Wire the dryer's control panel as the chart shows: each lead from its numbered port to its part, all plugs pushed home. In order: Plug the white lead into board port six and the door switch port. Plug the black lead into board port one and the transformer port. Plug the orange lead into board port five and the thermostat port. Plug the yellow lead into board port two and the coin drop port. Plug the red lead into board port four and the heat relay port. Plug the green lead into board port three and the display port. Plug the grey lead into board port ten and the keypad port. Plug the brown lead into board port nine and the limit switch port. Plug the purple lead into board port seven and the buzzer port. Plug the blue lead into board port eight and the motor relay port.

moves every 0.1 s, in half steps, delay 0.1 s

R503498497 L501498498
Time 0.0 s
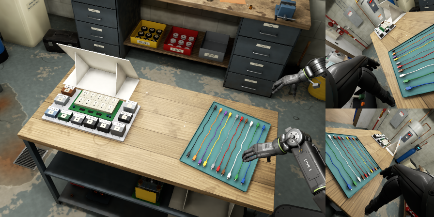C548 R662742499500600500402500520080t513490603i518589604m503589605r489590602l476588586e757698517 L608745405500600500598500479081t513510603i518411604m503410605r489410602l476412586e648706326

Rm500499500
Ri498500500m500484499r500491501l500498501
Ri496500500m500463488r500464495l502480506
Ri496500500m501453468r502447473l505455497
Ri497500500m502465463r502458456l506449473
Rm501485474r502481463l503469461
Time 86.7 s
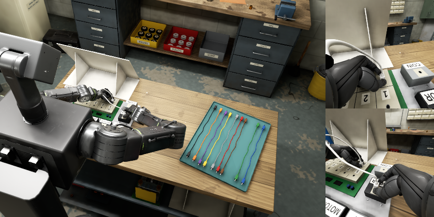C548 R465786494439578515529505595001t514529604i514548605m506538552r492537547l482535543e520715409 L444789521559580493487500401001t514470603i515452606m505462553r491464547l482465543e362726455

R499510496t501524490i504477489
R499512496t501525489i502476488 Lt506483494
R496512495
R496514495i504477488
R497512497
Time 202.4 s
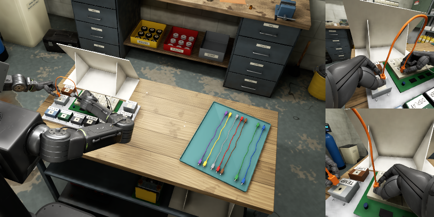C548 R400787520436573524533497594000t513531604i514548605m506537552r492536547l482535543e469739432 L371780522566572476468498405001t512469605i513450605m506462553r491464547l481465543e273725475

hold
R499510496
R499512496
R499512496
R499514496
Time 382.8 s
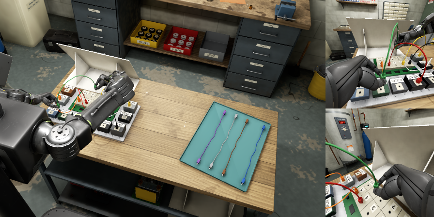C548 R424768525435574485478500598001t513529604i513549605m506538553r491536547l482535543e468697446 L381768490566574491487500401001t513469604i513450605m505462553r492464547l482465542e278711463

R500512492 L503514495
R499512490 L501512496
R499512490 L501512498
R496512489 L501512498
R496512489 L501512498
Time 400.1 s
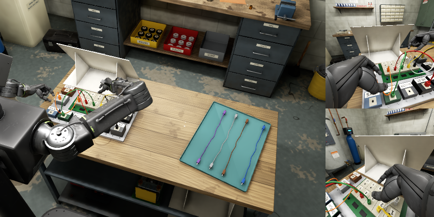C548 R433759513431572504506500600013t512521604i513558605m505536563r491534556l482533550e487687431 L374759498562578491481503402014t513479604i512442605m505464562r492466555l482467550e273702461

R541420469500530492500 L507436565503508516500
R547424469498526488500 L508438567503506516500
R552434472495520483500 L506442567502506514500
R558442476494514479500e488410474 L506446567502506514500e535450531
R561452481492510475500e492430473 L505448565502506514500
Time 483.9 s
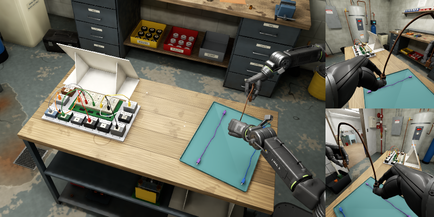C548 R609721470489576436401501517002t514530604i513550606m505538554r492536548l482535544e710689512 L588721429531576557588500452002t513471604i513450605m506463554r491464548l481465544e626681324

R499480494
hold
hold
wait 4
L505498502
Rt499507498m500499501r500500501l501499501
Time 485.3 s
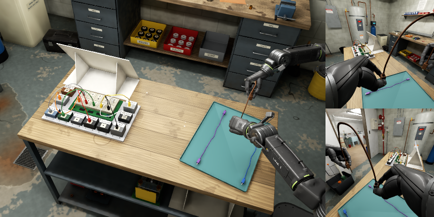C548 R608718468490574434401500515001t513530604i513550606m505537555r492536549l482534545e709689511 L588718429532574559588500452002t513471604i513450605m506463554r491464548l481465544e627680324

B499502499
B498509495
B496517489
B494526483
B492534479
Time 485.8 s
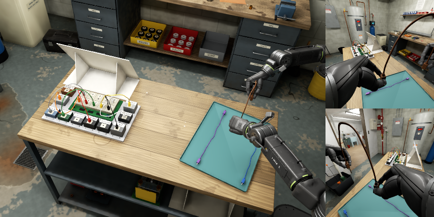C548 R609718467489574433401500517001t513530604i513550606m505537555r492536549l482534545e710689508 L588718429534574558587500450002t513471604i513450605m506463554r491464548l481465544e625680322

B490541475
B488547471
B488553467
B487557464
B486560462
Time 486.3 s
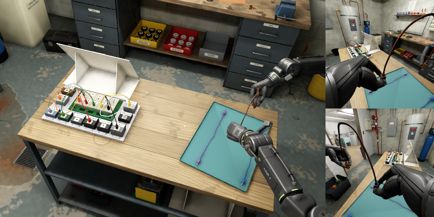C548 R611718456482574435404500528001t513530604i513550606m505537555r492536549l482534545e715689487 L586718420540574554581500441002t513471604i513450605m506463554r491464548l481465544e611680311

B486563461
B486564460
L500500497 B486563460
B486562462
B486559464
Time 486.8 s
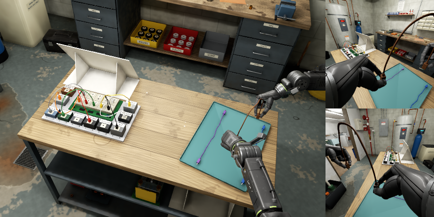C548 R610718440472574439409500542001t513530604i513550606m505537555r492536549l482534545e719689457 L580718408547574548571500430002t513471604i513450605m506463554r491464548l481465544e590680298

B487555465
B489550468
B490544472
B491537477
B493530482
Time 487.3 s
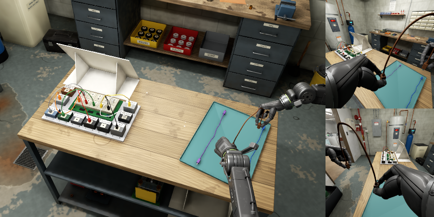C548 R609718428465574443415500552001t513530604i513550606m505537555r492536549l482534545e719689430 L575718400553574542562500422002t513471604i513450605m506463554r491464548l481465544e571680289

B495522487
B496513491
B498506496
B501505495
B502510489
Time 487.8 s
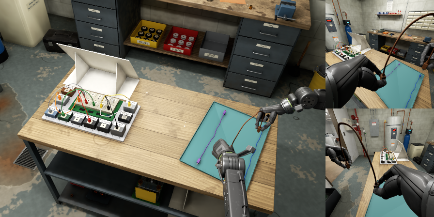C548 R608718424463574444417500555001t513530604i513550606m505537555r492536549l482534545e718689420 L573718398554574539559500419002t513471604i513450605m506463554r491464548l481465544e564680286

B503518480
B504525472
B505532465
B507538459
B508544452
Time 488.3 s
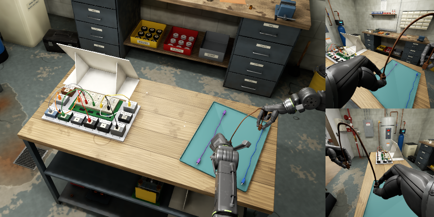C548 R610718427458574448423500563001t513530604i513550606m505537555r492536549l482534545e718689413 L572718404558574534551500414002t513471604i513450605m506463554r491464548l481465544e553680292

B509549446
B510553442
B511557438
Lt500494499i501507498m500500501r500500501 B512560434
B513562432
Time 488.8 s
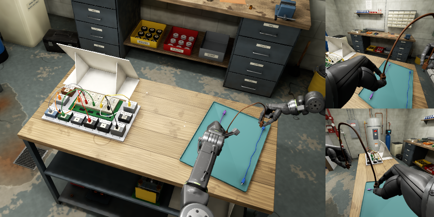C548 R613718431447574458438500579001t513530604i513550606m505537555r492536549l482534545e715689395 L571718416564574520531500405002t513471604i513450605m506463554r491464548l481465544e529680311

B513563430
B513564430
B513563430
B513562431
B512560433
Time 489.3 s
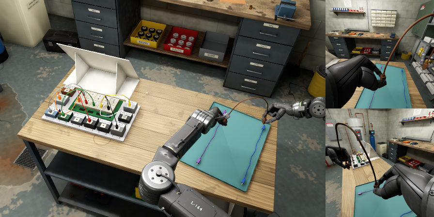C548 R617718435438574474461500592001t513530604i513550606m505537555r492536549l482534545e707689373 L573718432567574503505500400002t512471605i513451605m506463555r491464549l481465544e505680341

B511558437
B511554441
B510550446
B508545451
B507539457
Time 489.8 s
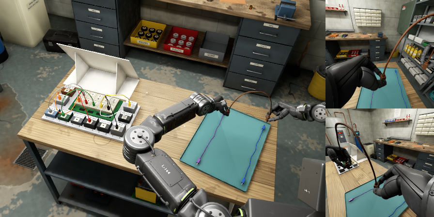C548 R621718438434574488483500599001t513530604i513550606m505537555r492536549l482534545e695689356 L578718444566574488482500402002t512471605i513451605m506463555r491464549l481465544e491680372

B506533463
B504526471
B503519479
B502513486
hold
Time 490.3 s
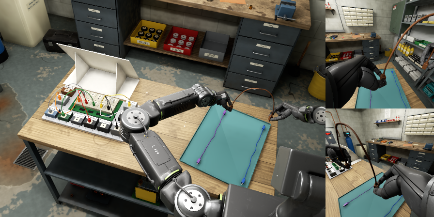C548 R624718438433574496494500600001t513530604i513550606m505537555r492536549l482534545e687689348 L582718450564574480471500404002t512471605i513451605m506463555r491464549l481465544e487680390

B500503499
B501505501
B501510500
B501515500
B501520500
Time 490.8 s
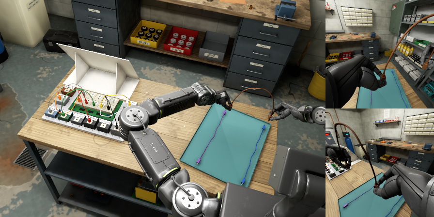C548 R622718439433574497495500600001t513530604i513550606m505537555r492536549l482534545e684689348 L580718451564574480470500404002t512471605i513451605m506463555r491464549l481465544e484680393

B502524500
B503528500
B503532500
B503536500
Rt501507498 B503540500
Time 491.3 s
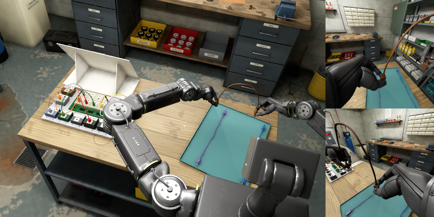C548 R608718445433574496495500600001t513530604i513550606m505537555r492536549l482534545e671689354 L566718457564574480470500404002t512471605i513451605m506463555r491464549l481465544e471680398

B504543501
B504547501
B505550500
B505553500
B505556500
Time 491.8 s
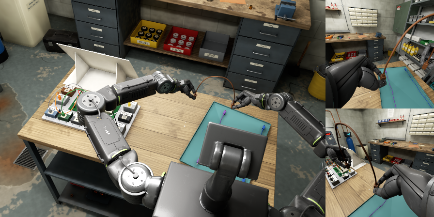C548 R584718455433574496495500600001t513530604i513550606m505537555r492536549l482534545e649689363 L542718466564574480471500404002t512471605i513451605m506463555r491464549l481465544e449680407

B505558500
B505560500
B505562501
B506564501
B506566500
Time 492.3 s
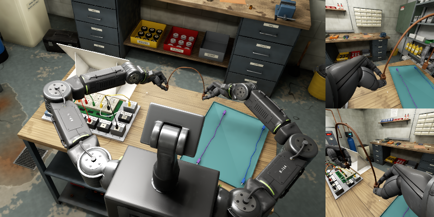C548 R553718467433574496495500600001t513530604i513550606m505537555r492536549l482534545e618689375 L511718479564574480471500404002t512471605i513451605m506463555r491464549l481465544e418680419

B506567500
B506567500
B506568500
Lt502493498i501506498 B506568500
B506568501
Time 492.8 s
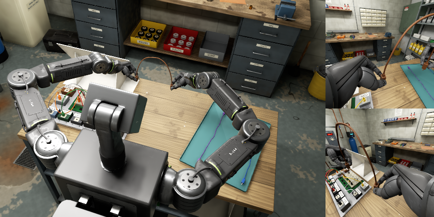C548 R519718481433574496495500600001t513530604i513550606m505537555r492536549l482534545e584689389 L477718493564574480471500404002t512471605i513451605m506463555r491464549l481465544e384680433

B505568501
B505567500
B506565500
B506564501
B506563501
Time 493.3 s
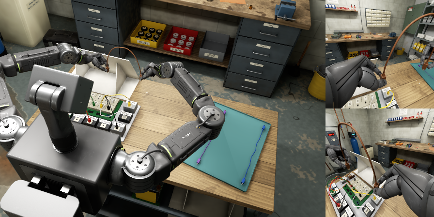C548 R484718495433574496495500600001t513530604i513550606m505537555r492536549l482534545e550689403 L442718506564574480471500404002t513471605i513451605m506463555r491464549l481465544e350680446

B505561500
B505559500
B505556500
Lt500493498 B505553500
B504551500
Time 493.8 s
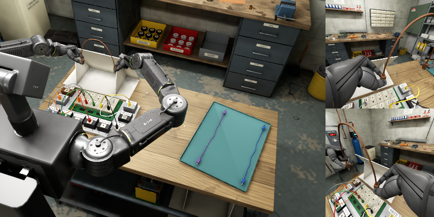C548 R454718507433574496494500600001t513530604i513550606m505537555r492536549l482534545e519689416 L411718519564574480471500404002t513471605i513451605m506463555r491464549l481465544e319680459

B504548500
B504544500
B504540501
B503537501
B503533500
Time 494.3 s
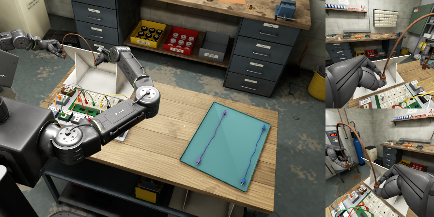C548 R430718516433574496494500600001t513530604i513550606m505537555r492536549l482534545e495689425 L388718528564574480471500404001t513471605i513450605m506463555r491464549l481465544e295680468

B503529500
B502524500
B501520500
B501516500
B501512500
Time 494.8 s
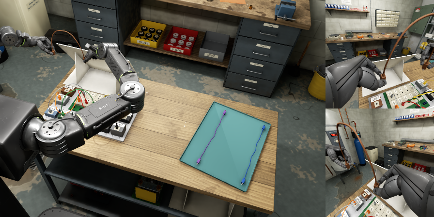C548 R418718521433574496494500600001t513530604i513550606m505537555r492536549l482534545e481689431 L375718533564574480471500404001t513471605i513450605m506463555r491464549l481465544e281680473

B501507500
hold
hold
hold
hold
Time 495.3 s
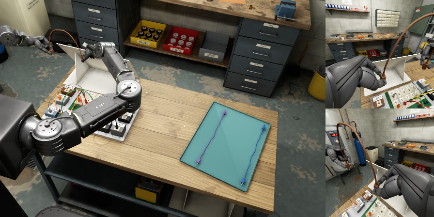C548 R416718522433574496494500600001t513530604i513550606m505537555r492536549l482534545e478689432 L373718534564574480471500404001t513471605i513450605m506463555r491464549l481465544e278680475

hold
hold
hold
hold
hold
R501500496 L501500496
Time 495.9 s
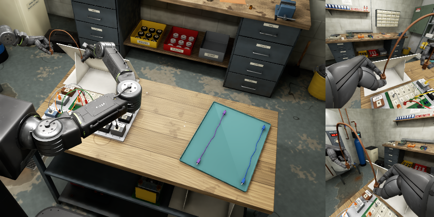C548 R416718522433574496494500600001t513530604i513550606m505537555r492536549l482534545e478689432 L373718534564574480471500404001t513471605i513450605m506463555r491464549l481465544e278680475

R499510496e497514503 L501510496e502512501
R499526496e497530503 L499526496e505530503
R499546498e497550503 L499546498e505548503
R501560498e497562503 L501560498e505562503
R501566498e497568503 L501566498e505566503
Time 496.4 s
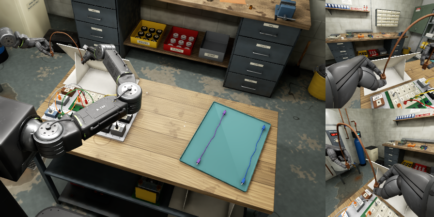C548 R416722522433574496494500600001t513530604i513550606m505537555r492536549l482534545e478693432 L373722534564574480471500404001t513471605i513450605m506463555r491464549l481465544e278684475

R501564498e497566503 L501564498e502564501
R499552496e497558503 L501552496e502560501
R499534496e497540503 L499534496
L499516496
hold
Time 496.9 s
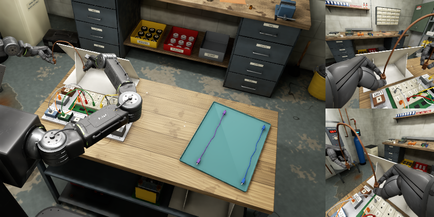C548 R416734522433574496494500600001t513530604i513550606m505537555r492536549l482534545e478704432 L373734534564574480471500404001t513471605i513450605m506463555r491464549l481465544e278696475

hold
hold
Rt501508497
R499502498t502512496i502488496r500500499l500500499 L501502498t501489496i502510497r500500499
R500506500t502513495i502487495m500501499l500501499 L502504499t501488496i502511496m500500499
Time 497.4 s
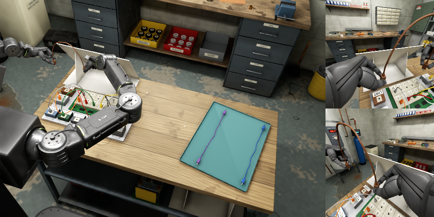C548 R416734522433574496494500600001t513530604i513550606m505537555r492536549l482534545e478705432 L373734534564574480471500404001t513471605i513451605m506463555r491464549l481465544e278696475

R498508501r499501498 L504508499t501488496i502512496r500500498l501500499
R499510502m500501498l500501499 L504510499m500499498
R499512502 L502512499
R499514502 L502514499
R499514502 L500514500
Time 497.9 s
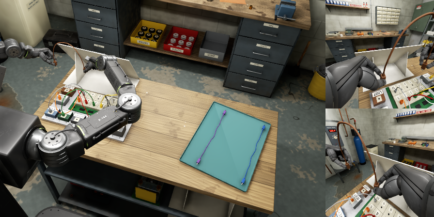C548 R415736523433574496494500600001t514531604i513550606m505538553r491536547l482535543e478706433 L374736534564574480471500404001t513470604i514451605m506462553r492464547l482465543e278697475

R499514502 L502514499
R499512502 L502512499
R499512502 L502512499
R499512502 L504512499
R499512502 L504514499
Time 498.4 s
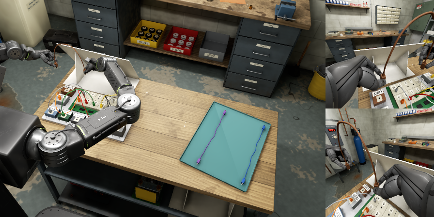C548 R415739524433574496494500600001t514531604i513550606m505538553r491536547l482535543e477708433 L374739535564574480471500404001t513470604i514451605m506462553r492464547l482465543e279698476

R498514501 L504514499
R498514501 L504514499
R498514501 L504514499
R499512502 L502512499
R499512502502502499500 L502512499
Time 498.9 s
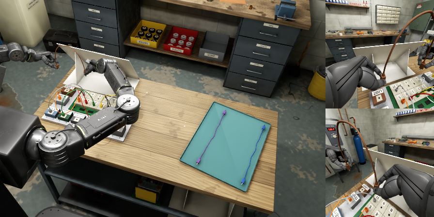C548 R415742525433574496494500600001t514531604i513550606m505538553r491536547l482535543e476709434 L375742535564574480471499404001t513470604i514451605m506462553r492464547l482465543e280700476

R499512502 L502512499
R499514502 L502514499
R499514502 L502514499
R499514502 L502514499
R499514502 L501514498
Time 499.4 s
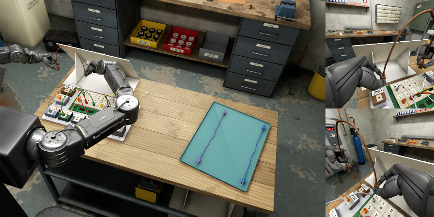C548 R414745526433574497495500600001t514531604i513550606m505538553r491536547l482535543e475711435 L375745536564574480471500404001t513470604i514451605m506462553r492464547l482465543e281701477

R499512502 L503512497502502499500t502488496r500499500
R499512502t500512496 L503512497
R499514502 L504512499
R499514502 L502514499
R498514501 L502514499
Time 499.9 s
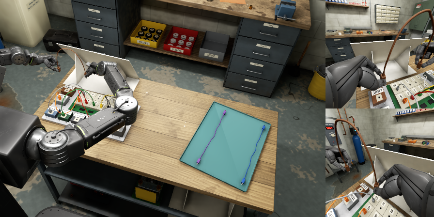C548 R414748527433574497495500600001t513530604i513550606m505538553r491536547l482535543e474713436 L376748536564574480470500405001t513470604i514451605m506462553r492464547l482465543e281702477

R500514500 L502514499
R500514500 L502514499
R501514502 L502514499
R501512502 L502512499
R499512502 L502512499
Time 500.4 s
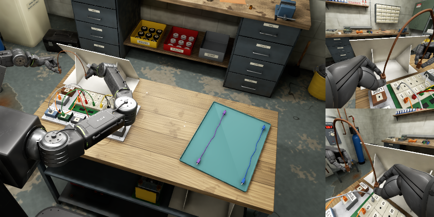C548 R414751528433574497495500600001t513530604i513550606m505538553r491536547l482535543e473715436 L376751536564574480470500405001t513470604i514451605m506462553r492464547l482465543e282704477

R499514502 L502512499
R498514501 L502514499
R500514500 L502514499
R500512500 L502514499
R500514500 L502512499
